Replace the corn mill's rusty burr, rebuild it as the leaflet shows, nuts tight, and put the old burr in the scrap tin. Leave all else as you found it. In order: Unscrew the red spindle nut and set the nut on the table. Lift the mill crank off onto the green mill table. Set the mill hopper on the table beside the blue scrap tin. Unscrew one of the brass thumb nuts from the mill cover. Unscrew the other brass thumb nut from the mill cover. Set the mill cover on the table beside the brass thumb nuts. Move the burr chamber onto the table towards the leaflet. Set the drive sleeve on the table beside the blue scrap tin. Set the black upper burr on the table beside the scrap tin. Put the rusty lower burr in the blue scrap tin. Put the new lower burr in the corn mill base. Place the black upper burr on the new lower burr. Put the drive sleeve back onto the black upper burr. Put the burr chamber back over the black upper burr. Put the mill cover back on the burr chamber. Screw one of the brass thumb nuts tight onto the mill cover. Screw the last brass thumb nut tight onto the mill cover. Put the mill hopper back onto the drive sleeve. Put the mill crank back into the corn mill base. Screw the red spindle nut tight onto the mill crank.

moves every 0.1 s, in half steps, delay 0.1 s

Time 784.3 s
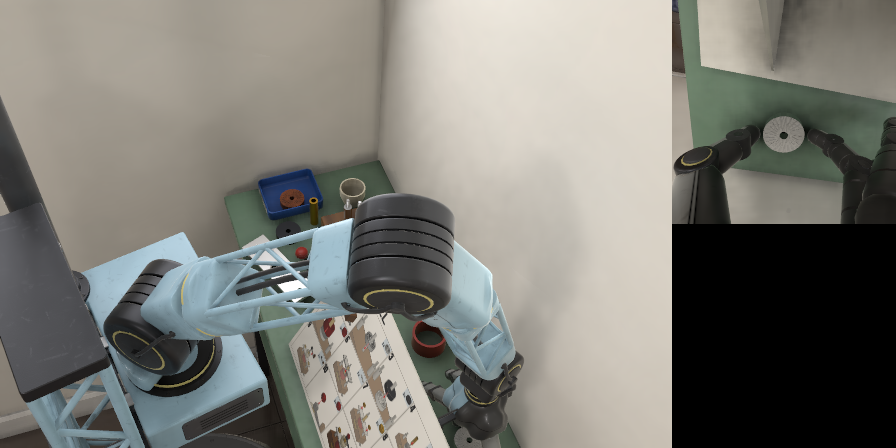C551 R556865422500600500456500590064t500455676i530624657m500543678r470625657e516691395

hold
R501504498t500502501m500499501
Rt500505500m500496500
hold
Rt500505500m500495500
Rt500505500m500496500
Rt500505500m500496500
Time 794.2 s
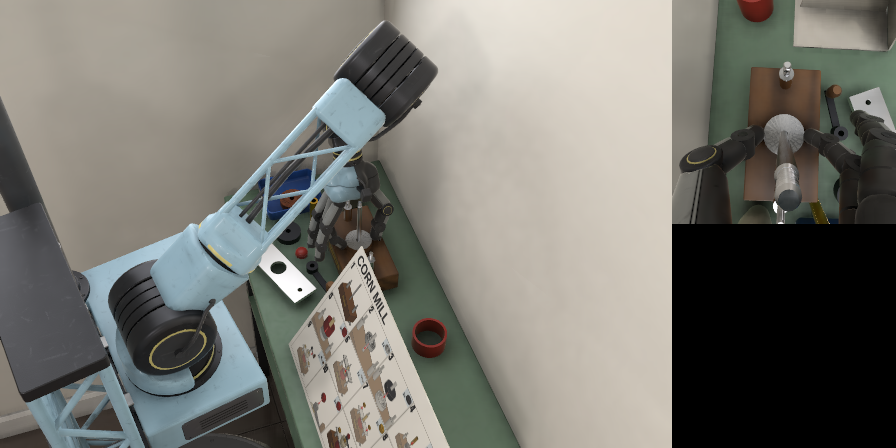C551 R506852531512592463405500468052t500461676i530595676m500537678r470595676e514700483

Rt500496500m500503500
Rt500494500i500512494m500505500r500512494
Rt500495500i500517491r500520489
Rt500498500i500517490r500520488
R498492499t500498500i500516489m500502500r500516489
R498472499502502501500i500514490r500511491
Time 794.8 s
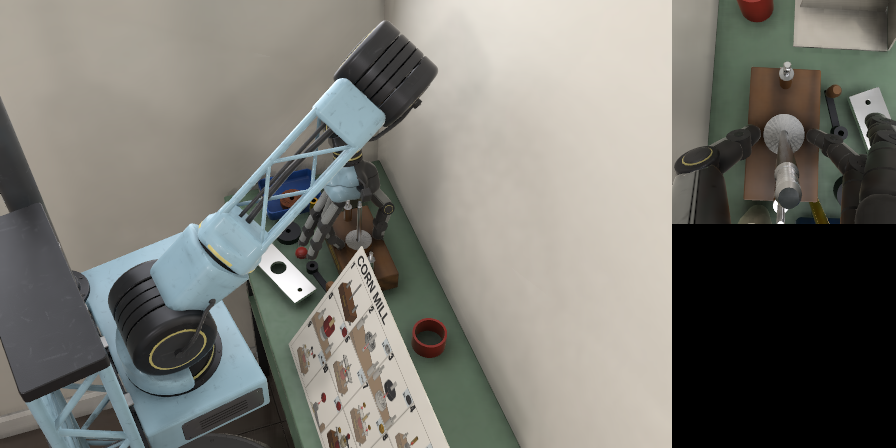C551 R506852531512592463405500468062t500456676i530612667m500541677r470615665e514700483

R491448506504508501500i500510492r500507494
R475428521512518504500r500503497
R451428536516524505500r500505496
R434444544521530505500i500502499
R422466542522532504500r500503497
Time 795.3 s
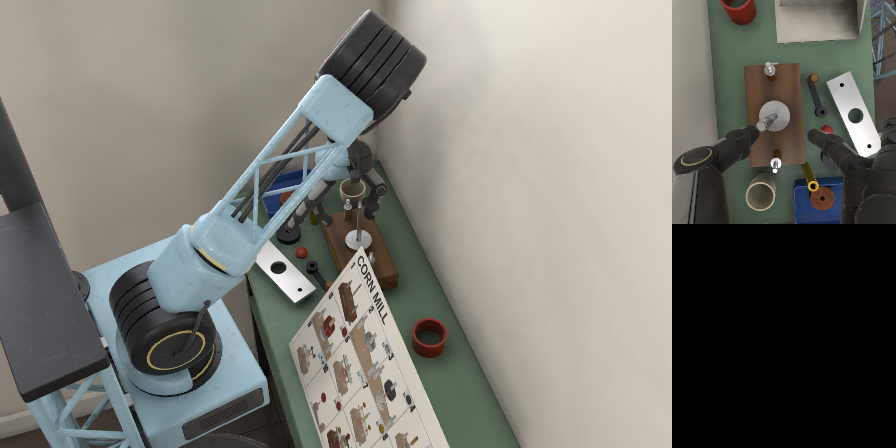C551 R499838536506595471402501481064t500455676i530624658m500542677r470623658e509691476

R417486536522532504500e476474492
R412502530522530504500
R409520523523530502500
R411536517524530500500
R424552509520526500500
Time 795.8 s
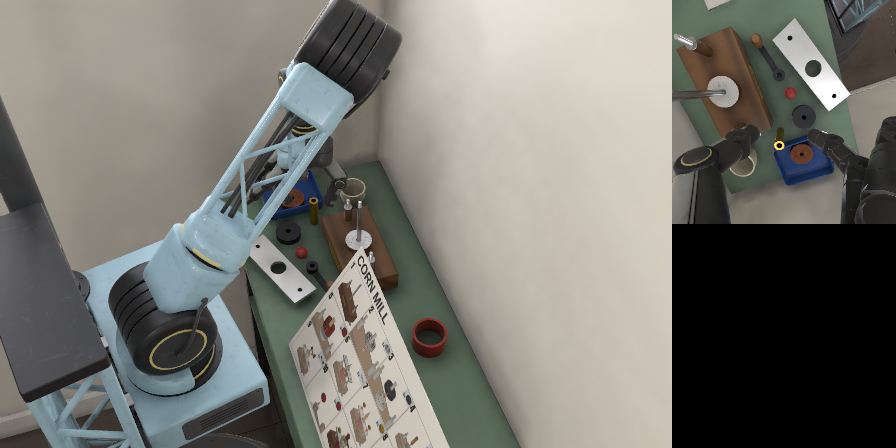C551 R477837545500599490400501509064t500455676i530624658m500542677r470625657e500683477

R446560503517520500500
R471556499512512501500
R490540497507506500500
R498520496
hold
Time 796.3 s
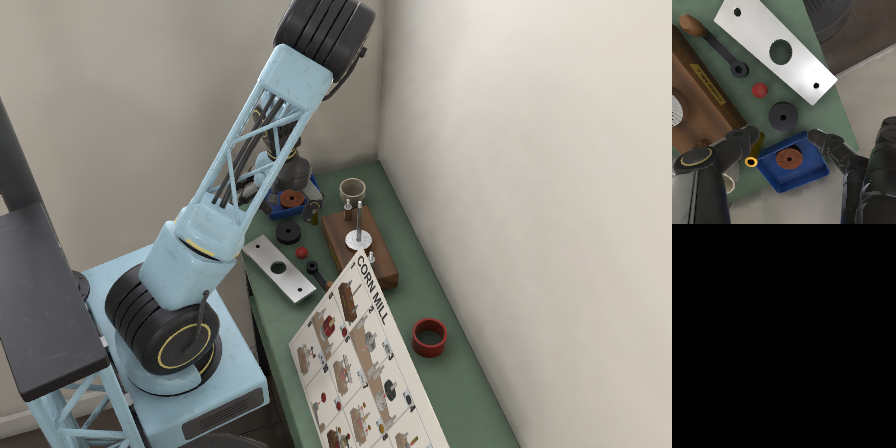C551 R468850546500600500403500523064t500455676i530624658m500542677r470625657e492683487

R500500500500500500500
hold
R502506501
R503522500
R503542500
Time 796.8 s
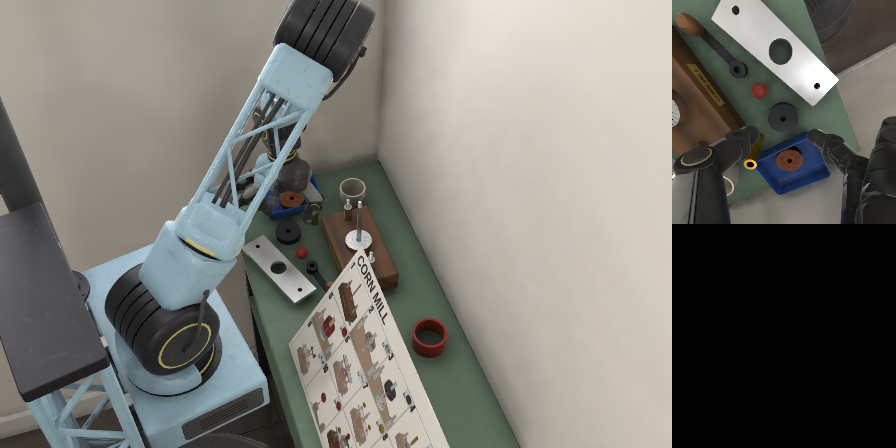C551 R468852546500600500403500523064t500455676i530624658m500542677r470625657e492685489

R501558498
R498560499
R500548497
R501530498
R500514500
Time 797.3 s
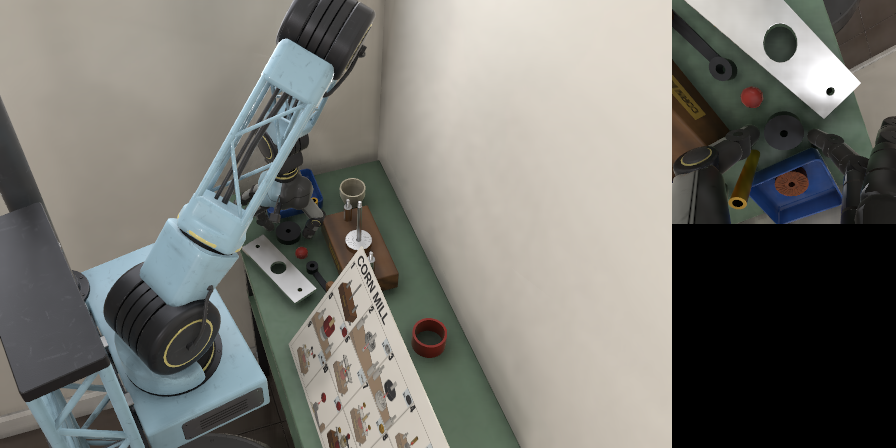C551 R468864545500600500403500523064t500455676i530623658m500542677r470625657e492691498

hold
Rm500501501
hold
Rt500502501m500498501
Rt500505500m500495500
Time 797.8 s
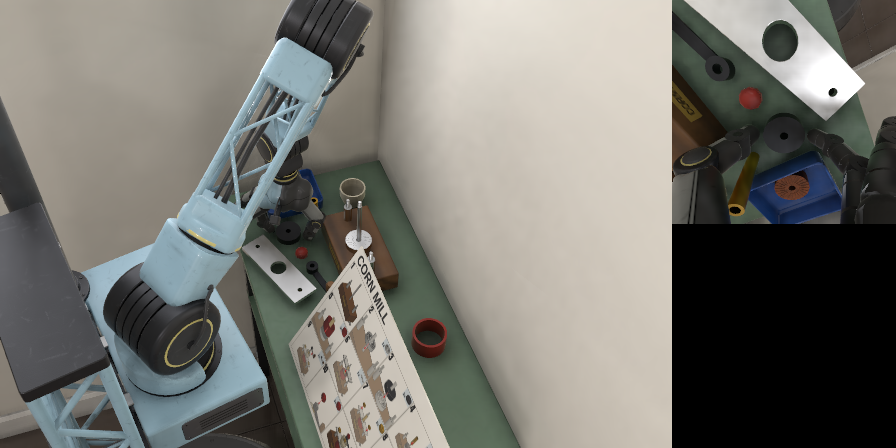C551 R468865546500600500403500523064t500455676i530623658m500542678r470625657e491692499

hold
Rt500505500m500495500
Rt500505500m500495500
Rt500505500m500495500
Rt500505500m500499500
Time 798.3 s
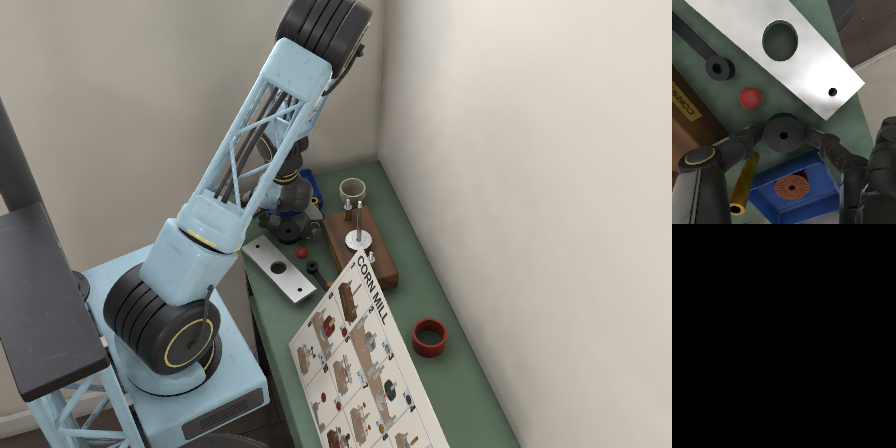C551 R468865546500600500403500523054t500460676i530623658m500537678r470625657e491692499

R501502498t500501500
Rt500505499i500500499m500491498r500498502
Rt500512497i500497503m500479495r500493506
Rt500519495i500493505m500469491r500493506
Rt500520495i500492506m500471491r500492506
Rt500521495i500492506m500470491r500492506
Ri500492505m500471491r500492506
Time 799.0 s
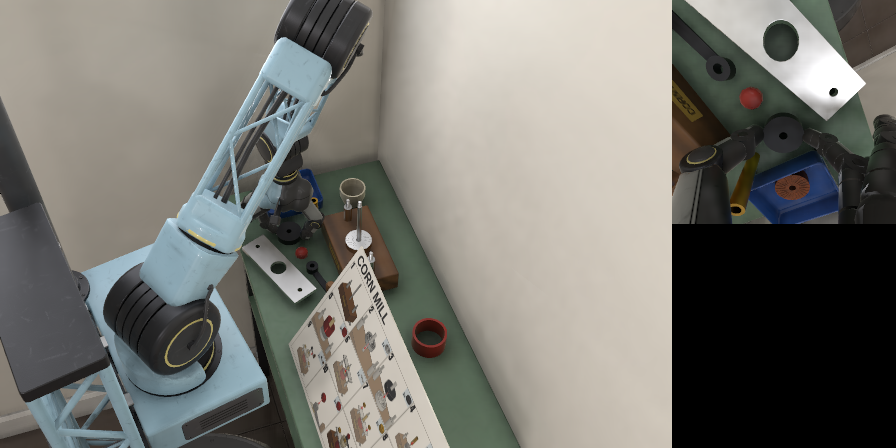C551 R468865546500600500403500523050t500461676i530616664m500535678r470618663e491692499

Ri500492505r500492505
Ri500492505r500492505
Ri500492505r500492505
R500494500i500492504r500492505
R500472500500498500500r500492504
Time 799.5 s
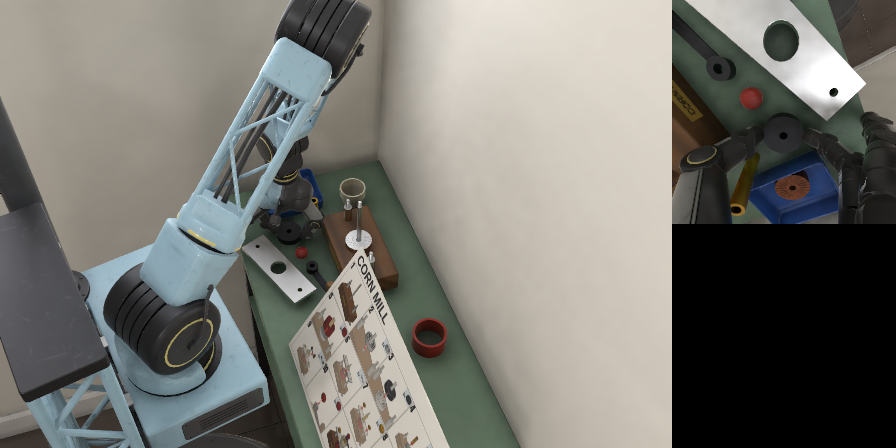C551 R468865546500600500403500523050t500462676i530604672m500535678r470605671e491692499

R503442500500494500500i500496502r500495502e515470449
R509410494500488500500i500496502r500497501
R520392490500480500500m500470490r500497501
R529388487500476500500e488434405
R539392484499474502500e462428413
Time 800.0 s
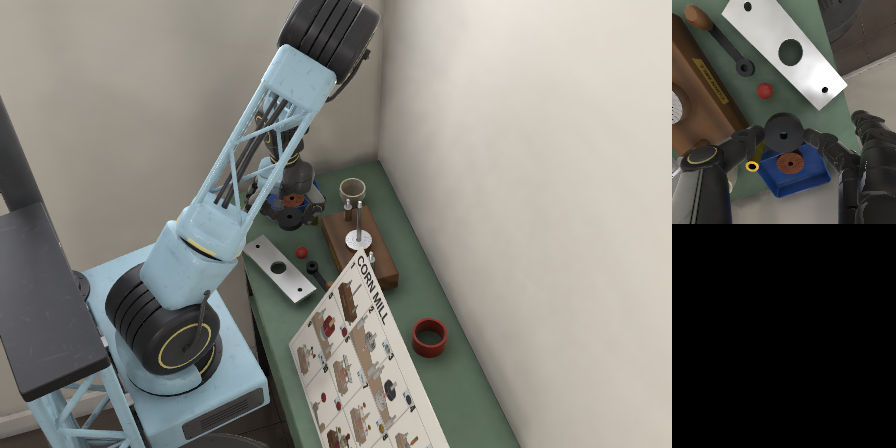C551 R471846544501600500401501512049t500462676i530595676m500535678r470596675e492680480

R548398481499472502500e448432418
R561404477500470500500e449440421
R572412473500470500500e447448427
R580420469500470500500e454456434
R586430466500472500500e474470437
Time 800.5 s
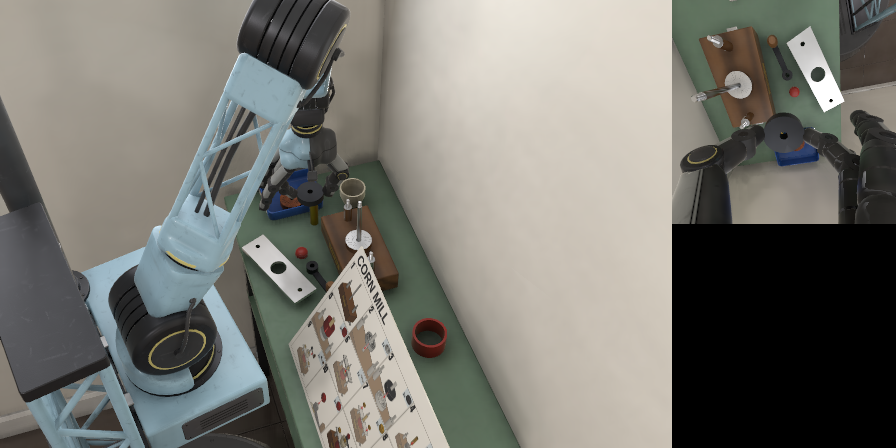C551 R483824539500600500401500489049t500462676i530595676m500535678r470595676e482667464

R590446464498476499500
R587472465498482499500
R570496472498486499500
R543516484
R519524494500498500500
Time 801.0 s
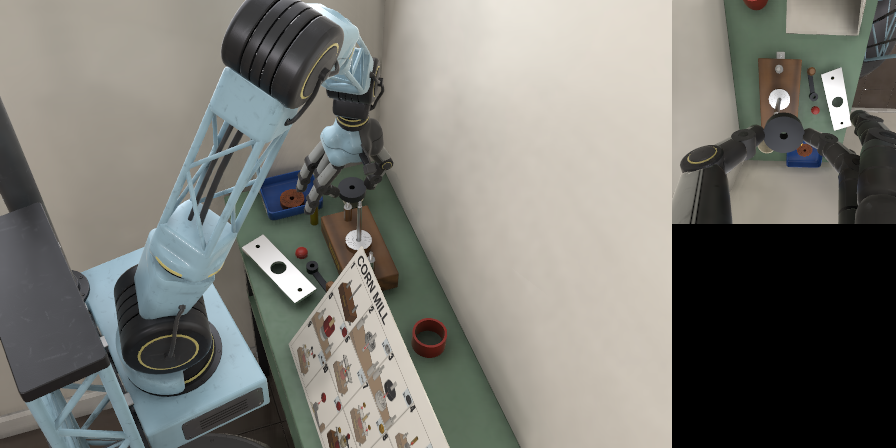C551 R505814530500600500405500468049t500462676i530595676m500535678r470595676e483664451

R503518500
hold
hold
hold
hold
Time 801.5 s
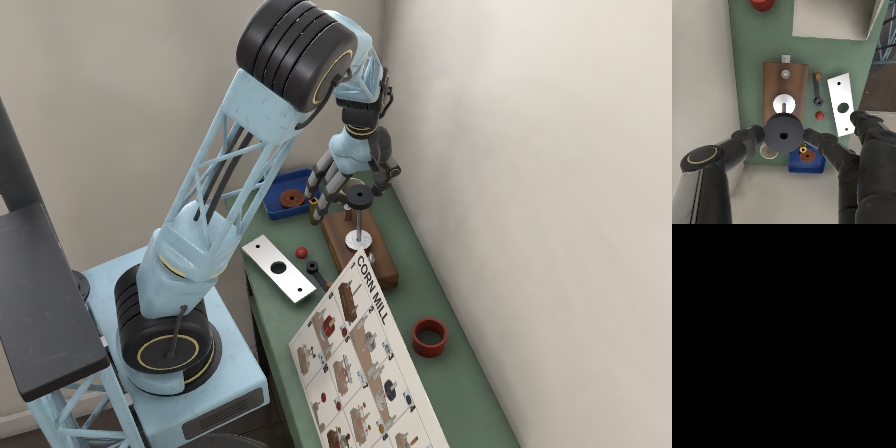C551 R506817530500600500405500468049t500462676i530595676m500535678r470595676e485665452

R501500498
R501502498
R501504498
R501506498
R500508500
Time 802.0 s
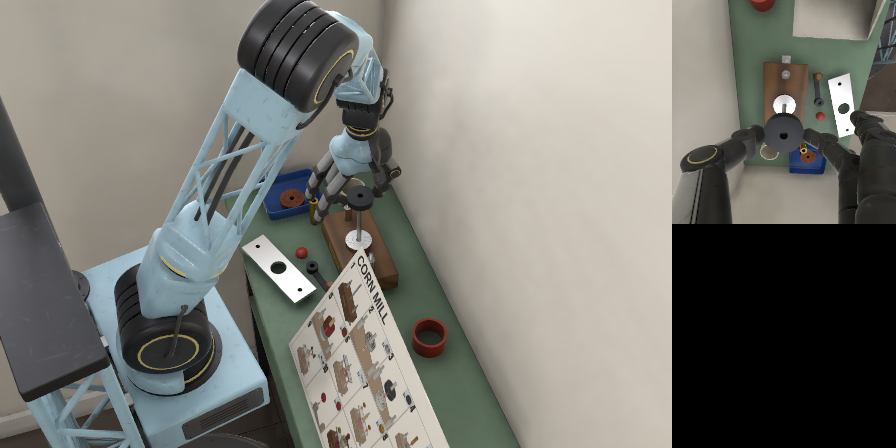C551 R507818530500600500405500468049t500462676i530595676m500535678r470595676e485665452

R500508500
R500508500
R498506499
R500506500
R500506500
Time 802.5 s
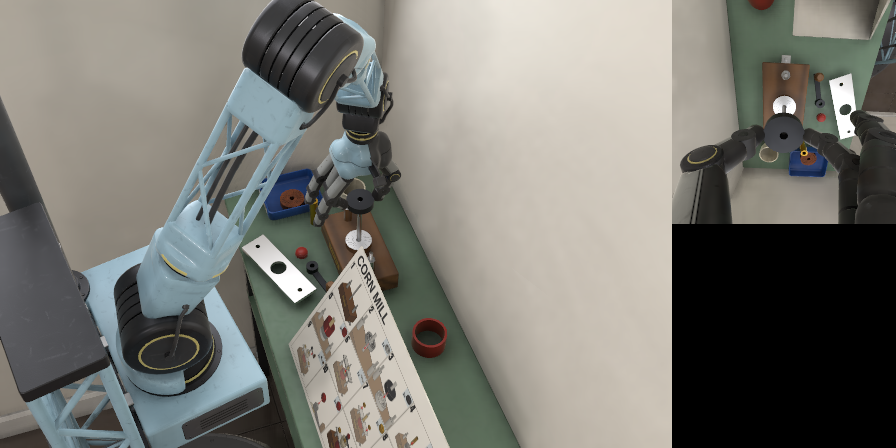C551 R506820530500600500405500468049t500462676i530595676m500535678r470595676e487666454

hold
hold
hold
R500520500
R500546500
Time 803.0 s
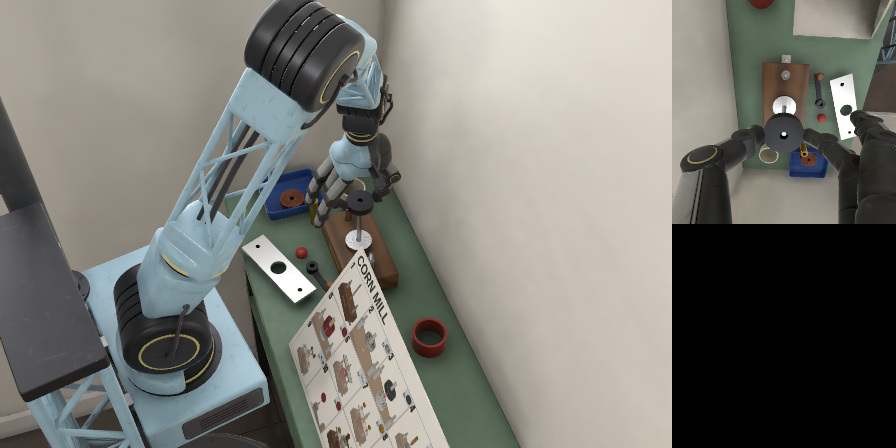C551 R507821530500600500405500468049t500462676i530595676m500535678r470595676e487666454

R500576500
R500592500
R498592499
R500580500
R498556499
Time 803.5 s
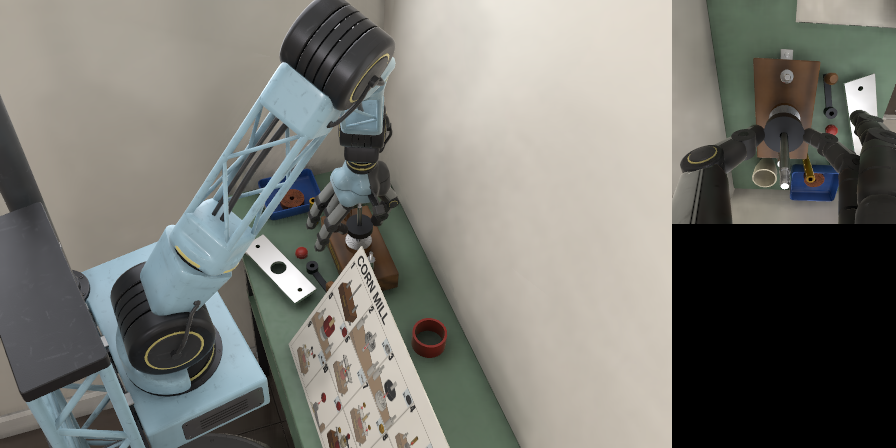C551 R506844530499600500405499468049t500462676i530595676m500535678r470595676e498678467

R498536499
R498516499
hold
hold
hold
R500498500
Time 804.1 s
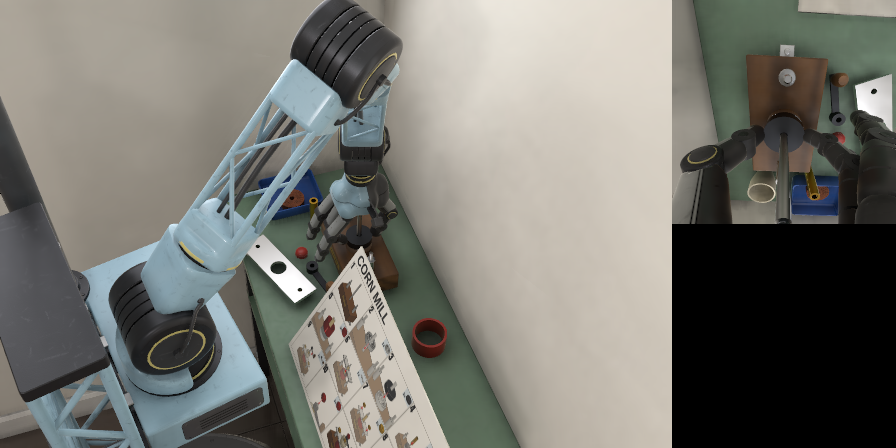C551 R506848530500600500405500468049t500462676i530595676m500535678r470595676e500680471

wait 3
R500500500t500512497m500481495
Rt500502500m500497500
Rt500499500m500501500
hold
Rt500499500
Rm500500499
Rt500496500m500503500
Rt500493500i500513493m500507500r500513493
Rt500494500i500519490r500517491
Rt500497500i500523486m500503500r500517490
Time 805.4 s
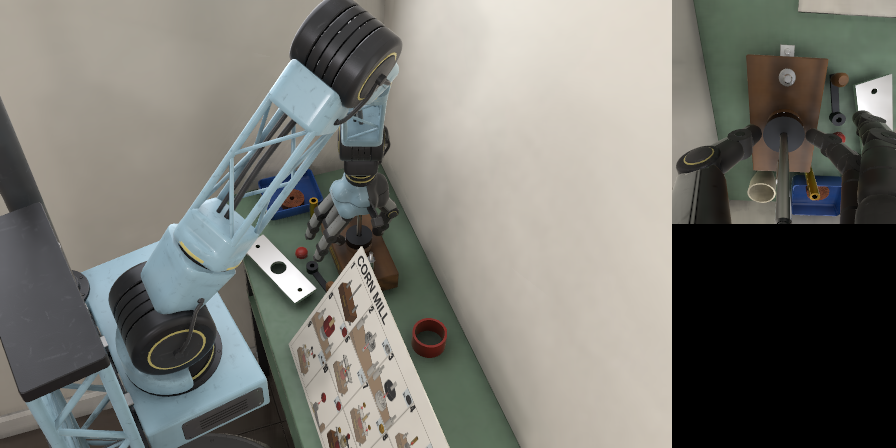C551 R506848530500600500405500468064t500455676i530606671m500543678r470606671e499680471

R500492500r500515490
R500472500i500508494r500513490
R493448507500496500500t500503500i500507494m500498500r500510492
R475430524500490500500t500506500m500494500
R454430546500486500500t500510500m500491500
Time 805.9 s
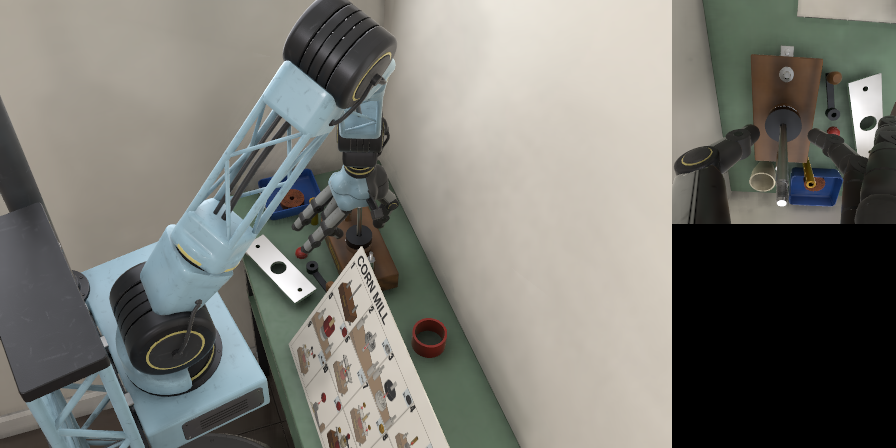C551 R504839532500600500406500465062t500457676i530623658m500541678r470624657e496675466

R439450564500482500500t500511500m500489500
R429476574500480500500t500512500m500488500
R425502579499480502500t500504499m500495499r500499501
R430522573499482502500t500501500m500500501r500499500
R443544558500486500500t500502500m500499500
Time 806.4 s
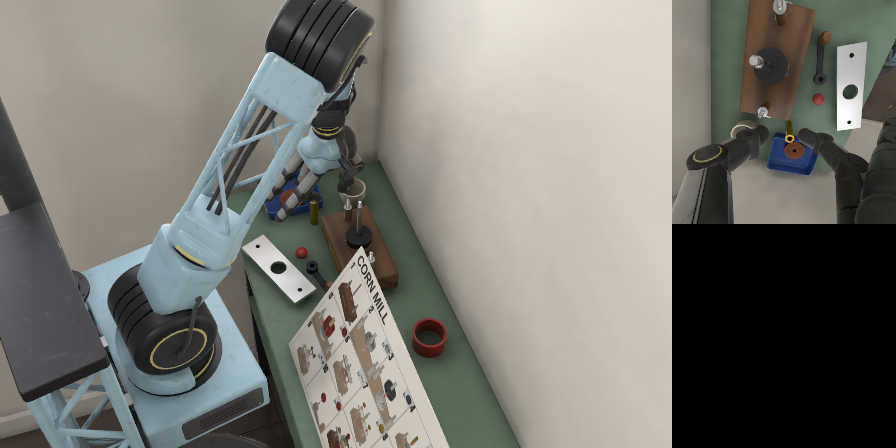C551 R487834550500600500413500450039t500468676i530624657m500530678r470624658e491677476

R463554537500492500500t500503500m500497500
R482548519t500510497i500497502m500485495r500501500
R494534505t500501500i500500499m500498500r500505495
R500514500503500500500t500503500i500500499m500496500r500504496
R498504499t500509498i500496503m500489497r500497502
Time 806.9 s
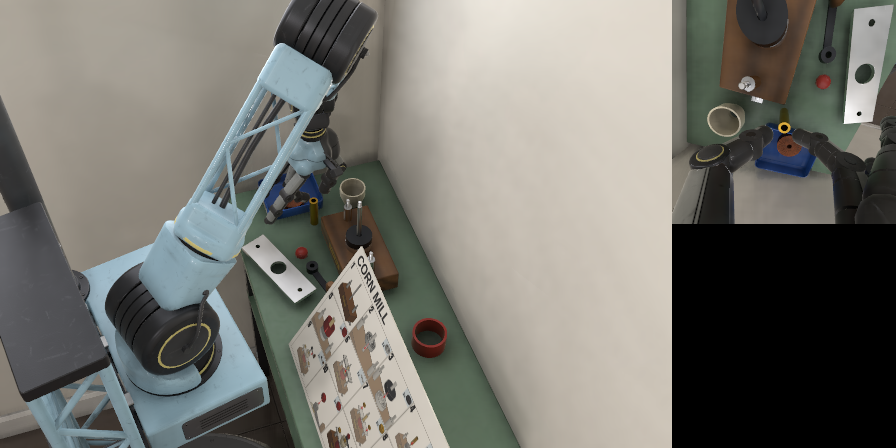C551 R482844555500600499415499447027t500473675i530622658m500523676r470622659e492683486

Rt500499501i500502499m500503501r500502499
Ri500502499
R501506498i500503498
R501522498
R500538500
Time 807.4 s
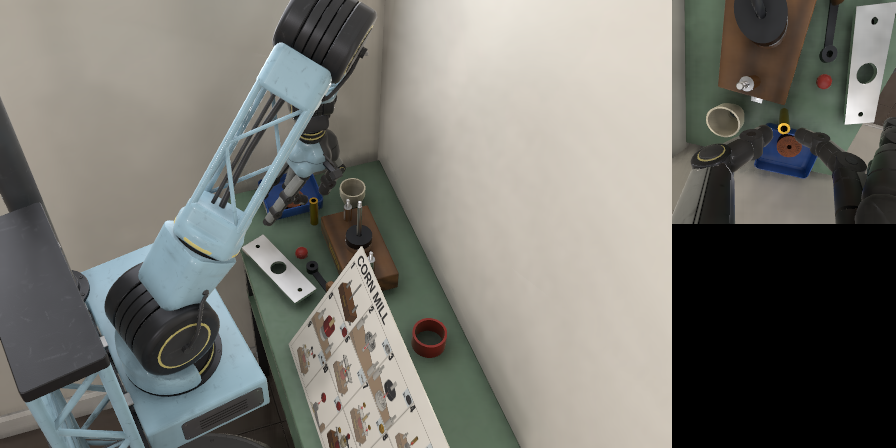C551 R482846555500600500415500447030t500472676i530625657m500526678r470625657e492684487

R500552500
R500552500
R498542499
R500524500
R498510499
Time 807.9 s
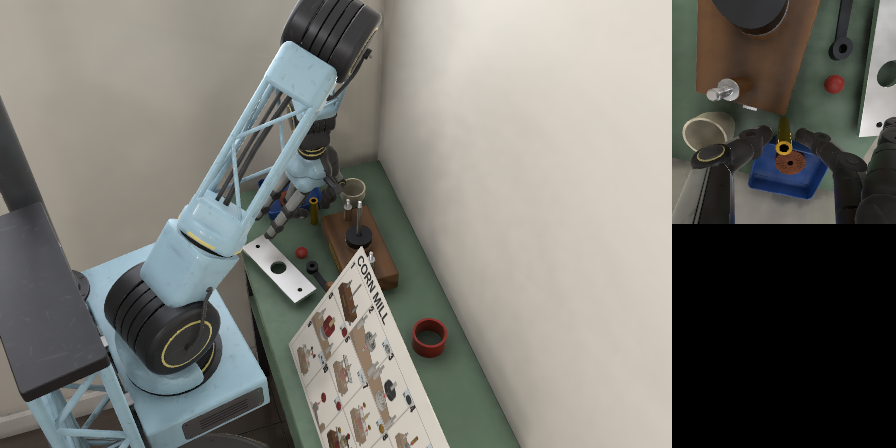C551 R482857555500600500415500447031t500472676i530625657m500526678r470625657e494690495

R501502498
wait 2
Rt500503500m500498500
Rt500505500m500496500
Rt500505500m500496500
Rt500505500m500496500
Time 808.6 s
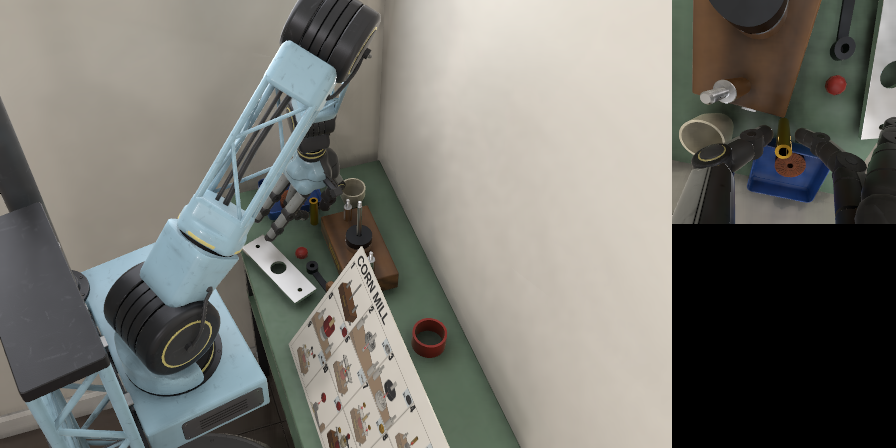C551 R482858555500600500415500447025t500475676i530625657m500523678r470625657e494690495

Rt500505500m500496500
Rt500505500m500496500
Rt500505500m500496500
Rt500501500m500499500
Rt500504498i500499501m500493497r500498501
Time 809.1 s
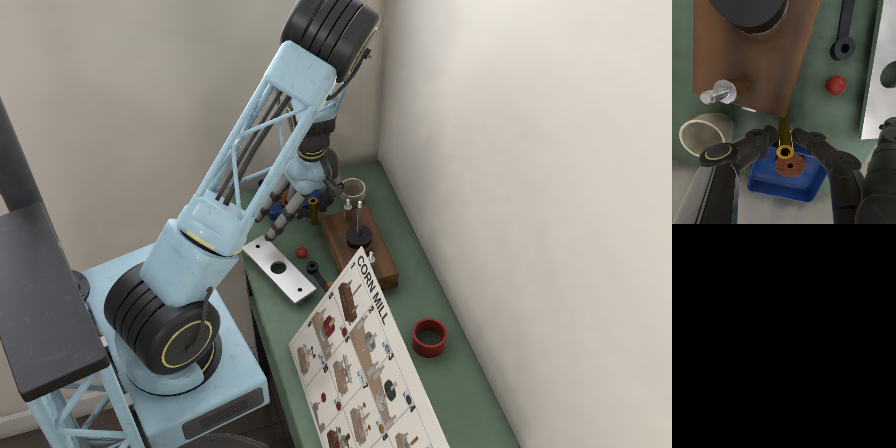C551 R482858555500600500415500447016t500480676i530625657m500520678r470625657e494690495

Rt500509496i500495504m500484494r500495504
Rt500514494i500491507m500478491r500493506
Ri500492506m500480491r500492506
Rt500514495i500492506m500480492r500492506
Ri500492505r500492506
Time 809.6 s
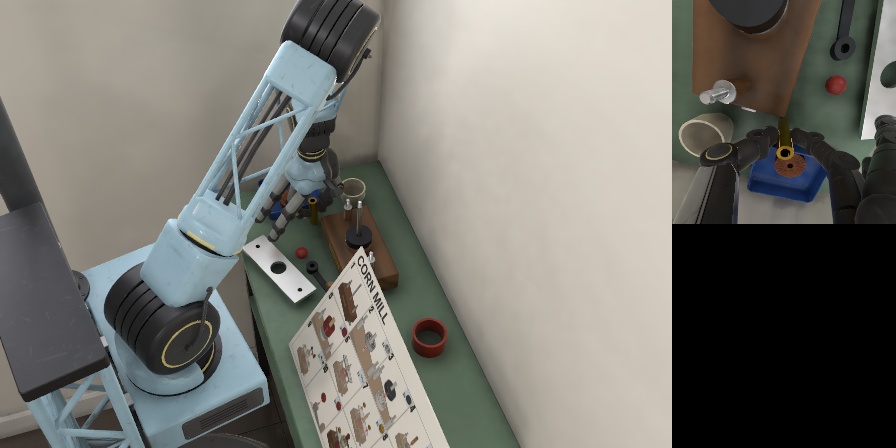C551 R482858555500600500415500447013t500481675i530616664m500517677r470616664e494690495

Ri500492505r500492505
Ri500492505r500492505
Ri500492505m500479491r500492505
R500490500i500492505r500492505
R500468500i500491504r500492504
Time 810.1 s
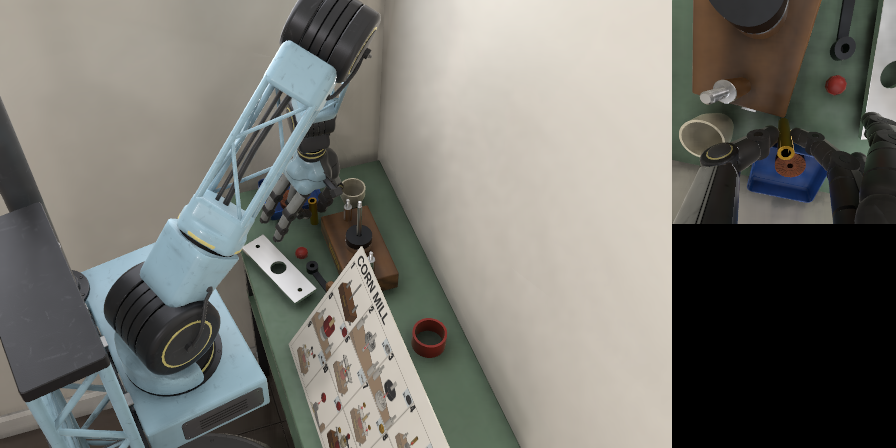C551 R482858555500600500415500447013t500482675i530605671m500518678r470605671e494690495

R500442500
R502414497500504500500i500495502r500496502
R505398494500508500500r500497501
R508390489499510502500
R516392482499512502500
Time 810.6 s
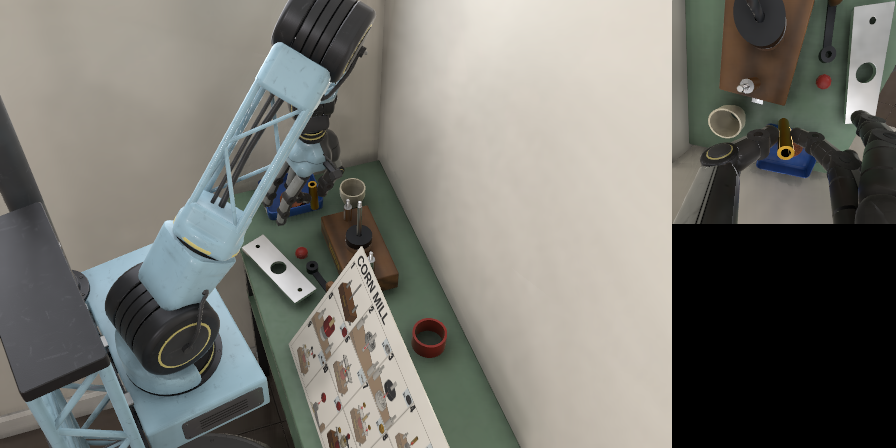C551 R483841554500600501414501450013t500482675i530595676m500518678r470596676e491681484

R526396474499514502500
R533400465500514500500
R543410454500514500500
R553422444499514502500
R564438435499514502500
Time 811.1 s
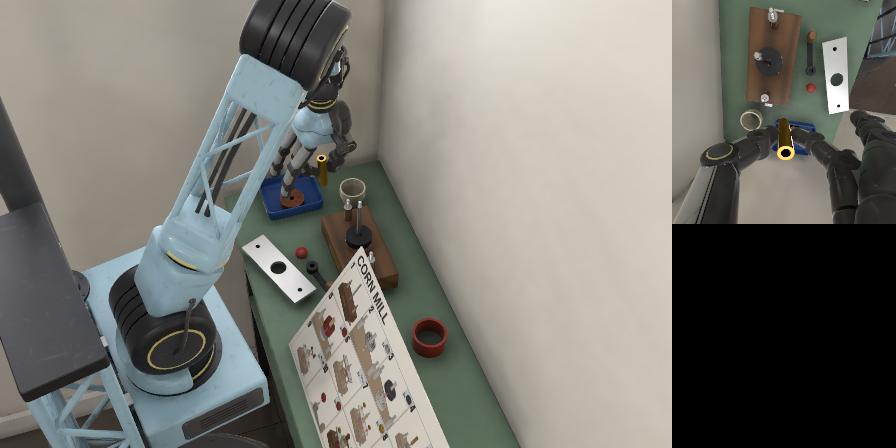C551 R489815547501600501408501460013t500482675i530595676m500518678r470595676e483667463

R570456434499512502500
R567480435
R555500448498504499500
R535518469498502499500
R514522488
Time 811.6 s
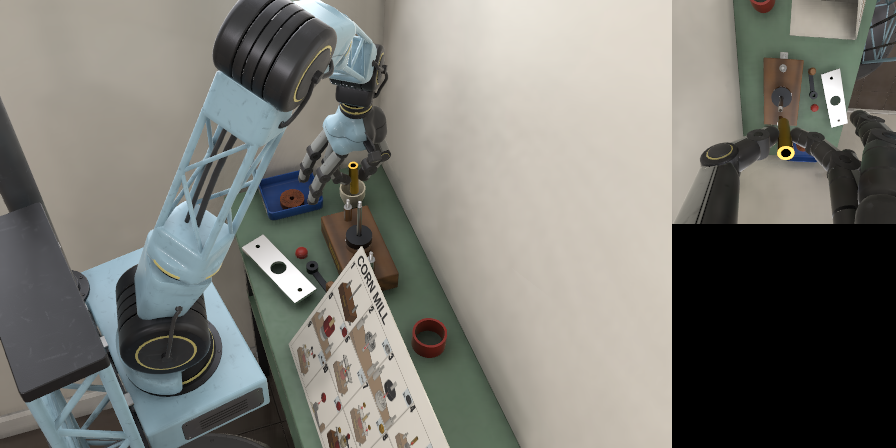C551 R506807530500600500405500468013t500482675i530595676m500518678r470595676e479661448

R504516498
hold
R500498500
hold
hold
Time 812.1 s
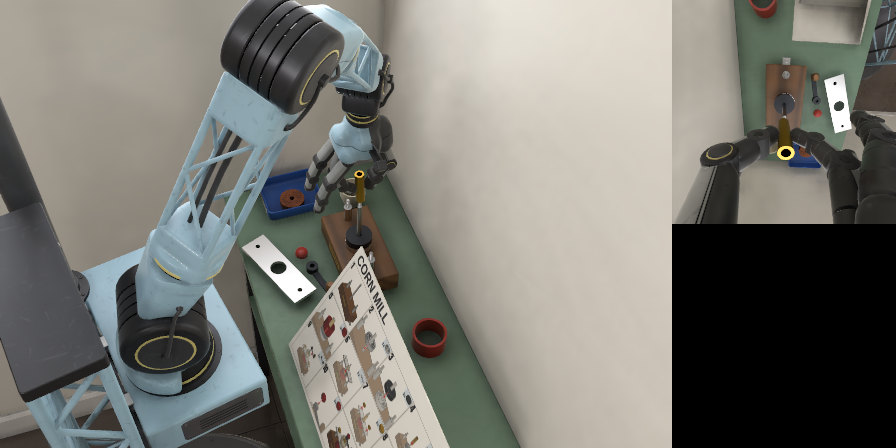C551 R507810530500600500405500468013t500482675i530595676m500518678r470595676e481662448

hold
R501500498502500504500
R502502497504500508500
R502504497504500508500
R500506500
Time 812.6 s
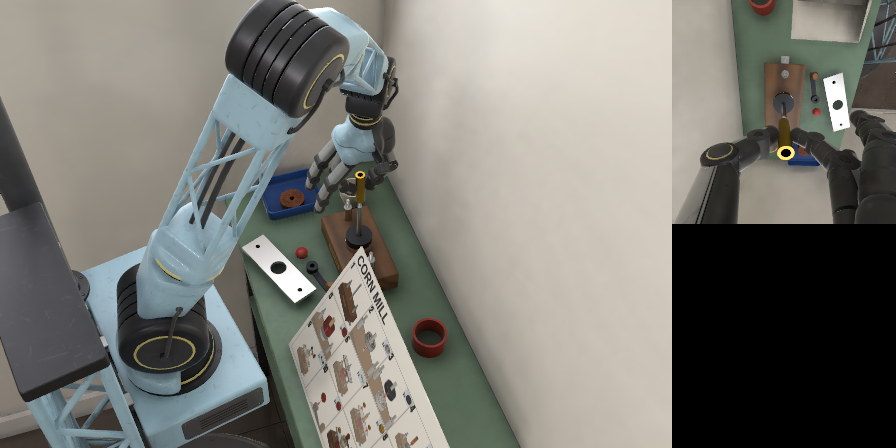C551 R507810529496600502405497468013t500482675i530595676m500518678r470595676e483663447

R499508502502500501500
R500510500
R501510498
R500508500
R500508500
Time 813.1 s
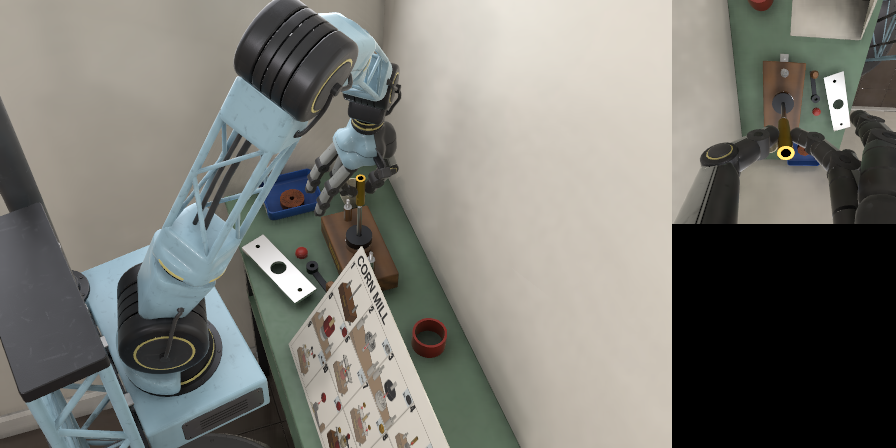C551 R507812529496600503405497468013t500482675i530595676m500518678r470595676e485664447

R500508500
R500506500
hold
hold
R498518499
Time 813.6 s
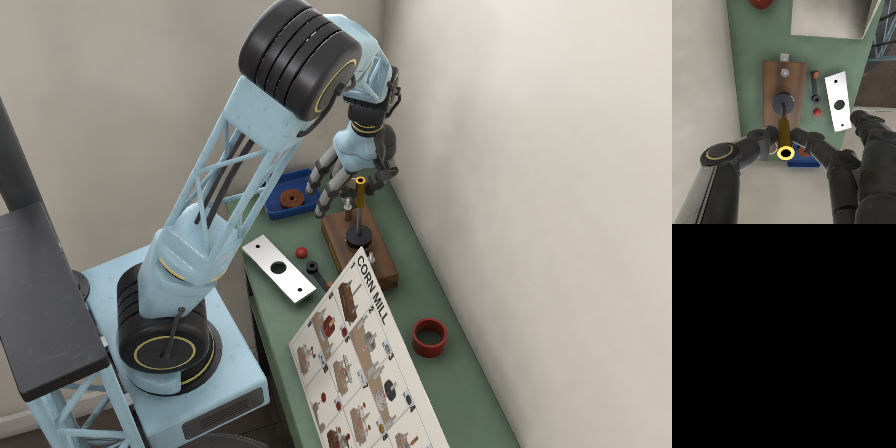C551 R507814530496600502405497468013t500482675i530595676m500518678r470595676e486665448

R498540499
R500568500
R500582500e539532545
R500580500
R499566502
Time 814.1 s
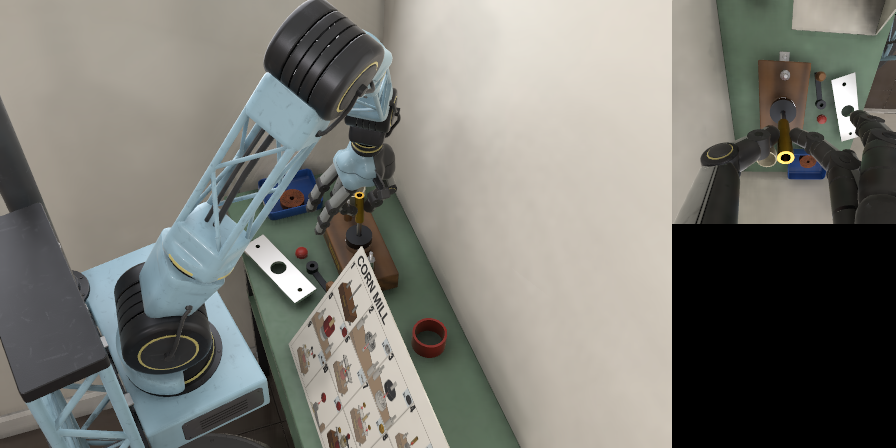C551 R507830529495600502405496468011t500482675i530595676m500517677r470595676e494671457

R500548503
R500532503
R500514503
hold
hold
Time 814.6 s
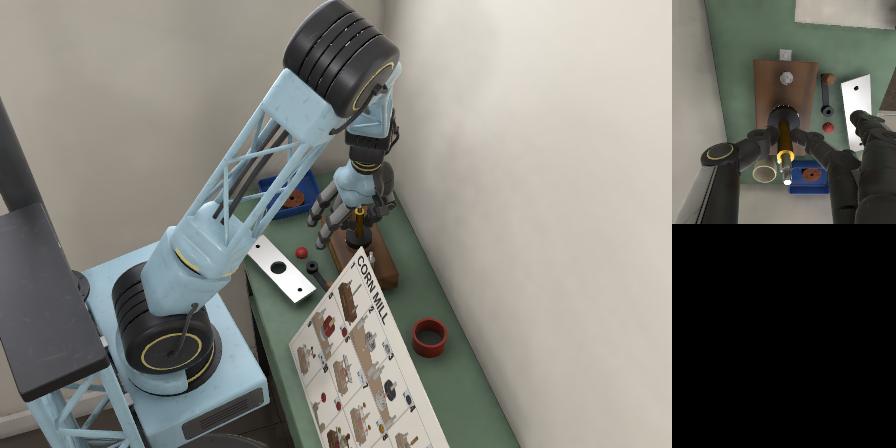C551 R507838529495600502405496468011t500482675i530595676m500517677r470595676e498675461

hold
R499500504
R499502504
R499504504
R499500502
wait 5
R500500500
hold
hold
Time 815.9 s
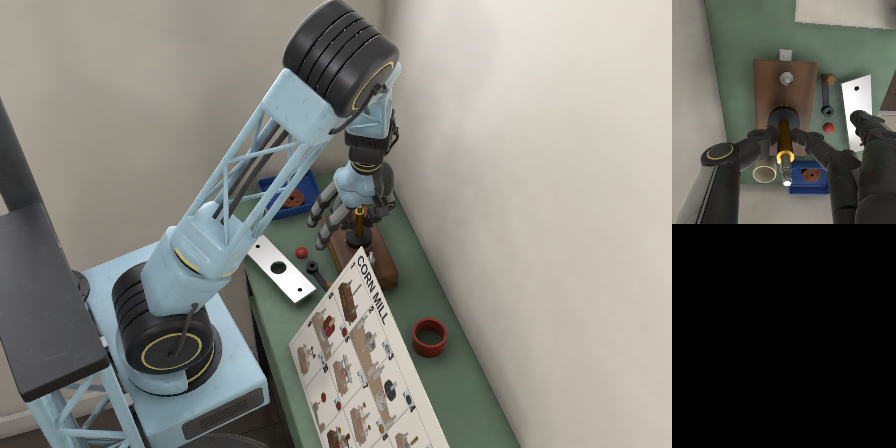C551 R507838529496600503405497468013t500482676i530595676m500518677r470595676e498675461

hold
R500500500
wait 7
Rt500512495m500481492
Rt500506498m500491497
Rt500499500m500499500
Rm500501500
hold
Rt500499500m500500499
Rm500501500
Rt500494500i500504498m500505500r500504498
Rt500490500i500515492m500509501r500515492
Rt500492500i500517491m500507501r500517491
Rt500496500i500516490m500503500r500516490
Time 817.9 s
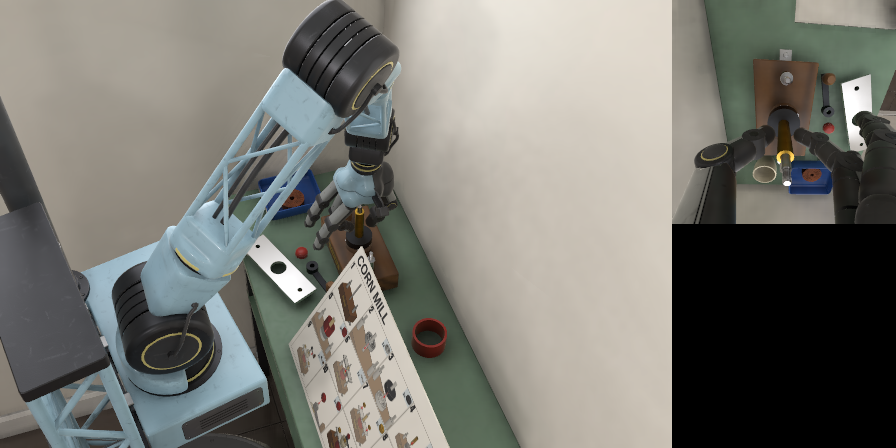C551 R507838529496600503405497468030t500473676i530607670m500526678r470607670e498675461

Ri500514490r500514490
Rt500499500i500512491r500512491
R500484500t500496500m500504500r500509493
R500462503500502500500t500492500i500505496m500507500
R507436493500512500500t500490500m500510500
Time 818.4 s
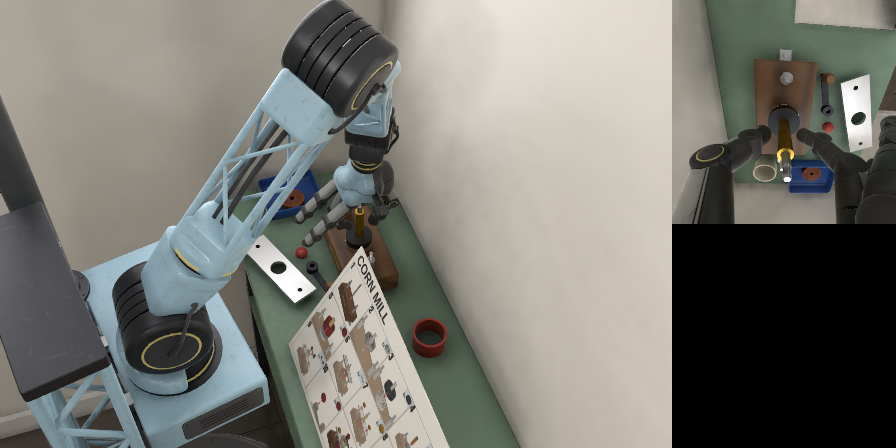C551 R507836529496600502405497468035t500470676i530623659m500528678r470623658e497674460

R521422478500524497500t500489500m500511500
R533432462498534499500t500488500m500511500
R540456448498538499500t500488500m500511500
R547484442498538499500t500489500m500511500
R546500440498538499500t500492500
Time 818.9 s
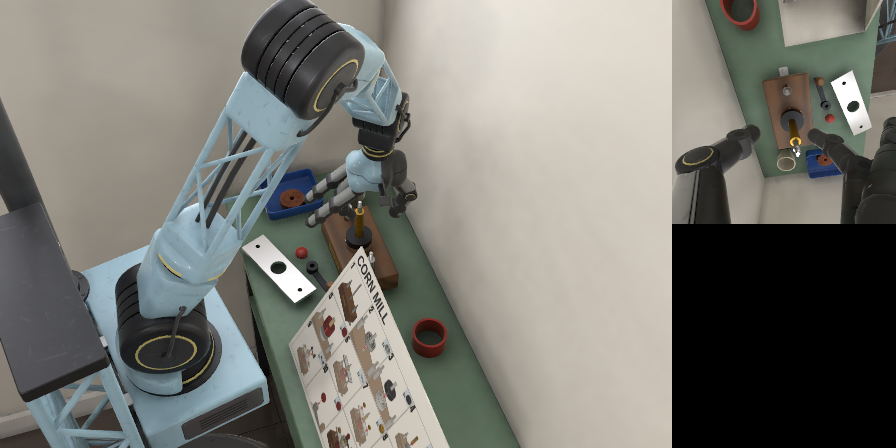C551 R514821521498600503400498493067t500454676i530625657m500544678r470624657e487665449

R542510442497538500500m500504500
R541516443497538500500
R537522445498538499500
R536524444498538499500
R537528443498538499500
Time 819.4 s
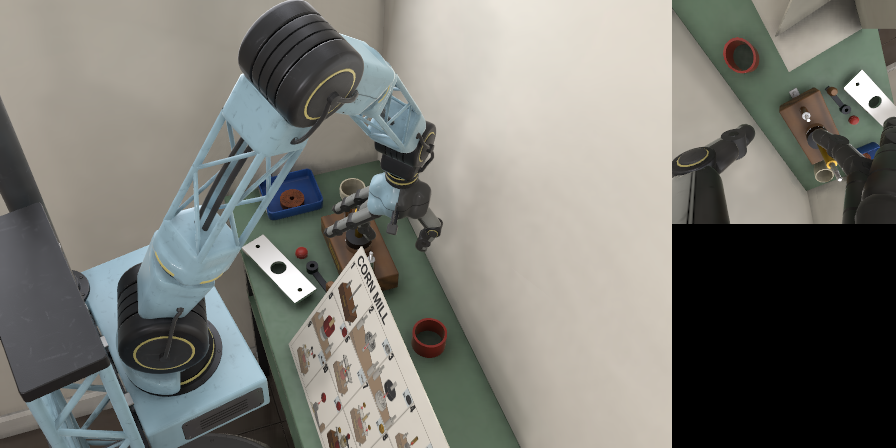C551 R525825505499600502405498531078t500448676i530625657m500550678r470624657e487664445

R539532439498540499500
R540540435498538499500
R540546428496536499500
R542554422496528499500
R542562422498514499500
